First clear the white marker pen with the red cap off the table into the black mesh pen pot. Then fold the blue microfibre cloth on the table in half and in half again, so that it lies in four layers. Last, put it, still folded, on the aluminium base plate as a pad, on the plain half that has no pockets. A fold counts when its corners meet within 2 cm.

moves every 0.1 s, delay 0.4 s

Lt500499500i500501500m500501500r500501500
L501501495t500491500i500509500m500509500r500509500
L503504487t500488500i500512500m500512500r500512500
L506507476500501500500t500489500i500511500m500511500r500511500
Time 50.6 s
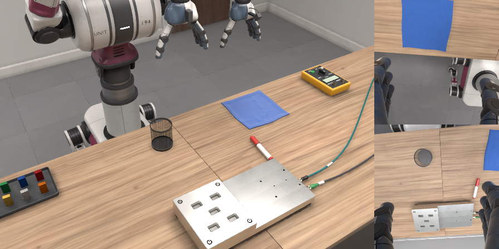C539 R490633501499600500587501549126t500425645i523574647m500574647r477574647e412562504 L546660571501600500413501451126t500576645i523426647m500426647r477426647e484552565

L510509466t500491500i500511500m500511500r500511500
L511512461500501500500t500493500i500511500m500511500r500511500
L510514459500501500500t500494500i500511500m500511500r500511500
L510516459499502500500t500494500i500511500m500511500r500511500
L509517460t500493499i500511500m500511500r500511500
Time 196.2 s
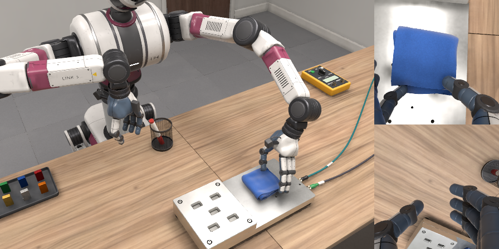C539 R448683461500600500543500590039t500471645i523528647m500528647r477527647e369626448 L558717451462591483453497588089t500517643i523411639m500411639r477447646e549636529

L502500497
L502498498501500501500
L501495498502500502500
L502492499503500503500
L502490500504500504500
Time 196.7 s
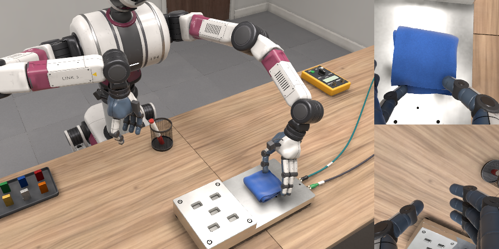C539 R448683461500600500543500590039t500471645i523528647m500528647r477527647e369626448 L559717449463591483453497588089t500517643i523411639m500411639r477447646e547639527

L502490500504500504500
L502492500503500503500
L501495501e497507496
L500500500500500500500
hold
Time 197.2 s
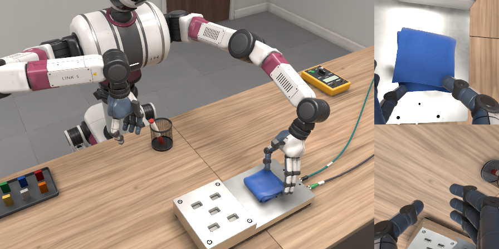C539 R448683461500600499543501590039t500471645i523528647m500528647r477527647e369626448 L560713449458590487453491588089t500517643i523411639m500411639r477447646e545644523

hold
hold
hold
L500499499496500496500
L499499498492500492500
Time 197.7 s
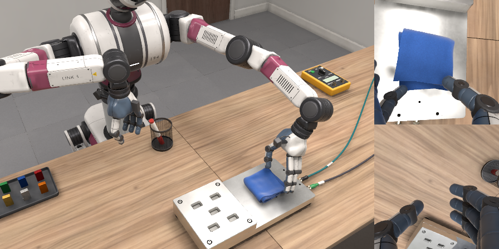C539 R448683461500600500543500590039t500471645i523528647m500528647r477527647e369626448 L561712449457590489453489588089t500517643i523411639m500411639r477447646e543648521

L499498498489500489500
L498501498488500489500
L499503498490500490500
L499503499492500492500
L499503500
L500503500
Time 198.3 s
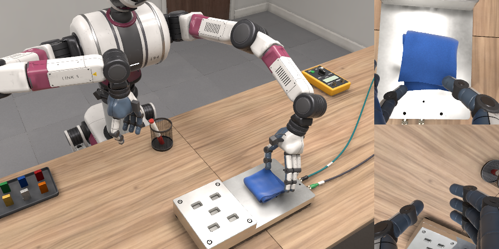C539 R448683461500600500543500590039t500471645i523528647m500528647r477527647e369626448 L560712448466592480453502588089t500517643i523411639m500411639r477447646e547635527

L500502500
L499501502
L499499504
L499499504
hold
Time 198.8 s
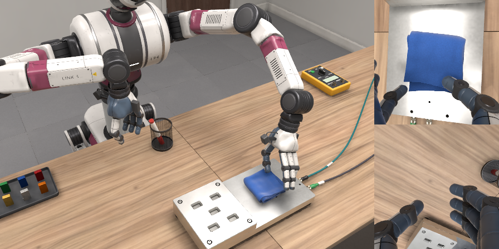C539 R448683461500600500543500590039t500471645i523528647m500528647r477527647e369626448 L560713447476592469454517587089t500517643i523411639m500411639r477447646e549627533

hold
hold
L500502500499500499500
L499503500498500499500
L499504500498500498500
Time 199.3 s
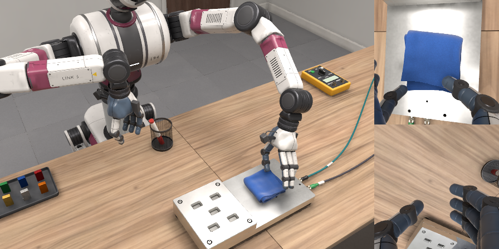C539 R448684461500600500543500590039t500471645i523528647m500528647r477527647e369626448 L560713448476592469454517587089t500517643i523411639m500411639r477447646e550625534

L500503500
L500502501499500499500
L500501502
L500500503
L500499503
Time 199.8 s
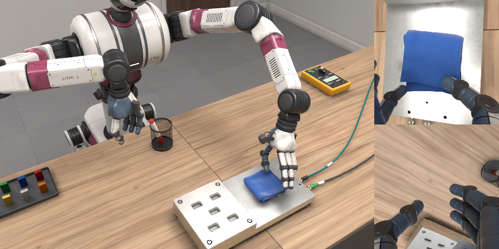C539 R448683461500600500543500590039t500471645i523528647m500528647r477527647e369626448 L560715448478592467454520587089t500517643i523411639m500411639r477447646e550625534

L499500503
L499501503
hold
hold
hold
